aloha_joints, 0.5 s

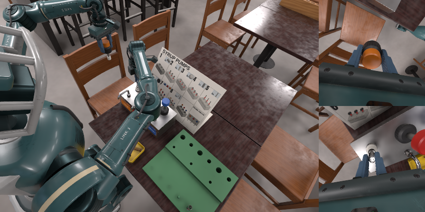R joints 93 -11 -91 48 -87 91 -106, 521 97 180, 0 0 -100, -26 -96 0, 16. L joints 117 52 -101 90 -71 98 139, 481 283 305, 1 -5 -100, -98 -18 0, 44. Torso joints 340. Base. Camera 122 -376 850, 45 35 -82, 69 -72 7
[2.040, 0.904, -1.766, 1.574, -1.248, 1.710, 2.427, 0.40, 1.625, -0.193, -1.582, 0.839, -1.517, 1.592, -1.843, 0.15, 0.340, 0.000, 0.000, 0.000]

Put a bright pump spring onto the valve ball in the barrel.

[2.040, 0.904, -1.766, 1.574, -1.248, 1.711, 2.427, 0.30, 1.618, -0.196, -1.587, 0.842, -1.520, 1.585, -1.839, 0.08, 0.340, 0.000, 0.000, 0.000]
